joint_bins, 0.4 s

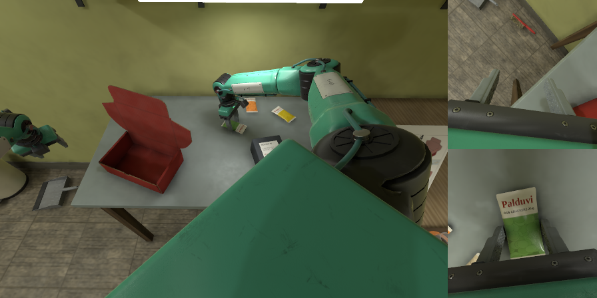R joints 59 56 -85 67 -100 78 -5, 560 -540 19, -23 -8 -97, -32 95 -1, 57. L joints 77 9 -96 42 -105 56 -147, 848 102 131, 37 -4 -93, -11 -99 0, 70. Torso joints 750. Base. Head -43 54. Camera 110 -52 731, 43 -40 -81, -69 -73 0

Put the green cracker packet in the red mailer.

138 137 130 149 127 142 131 126 128 128 128 129 128 128 128 162 128 128 128 128 128 128
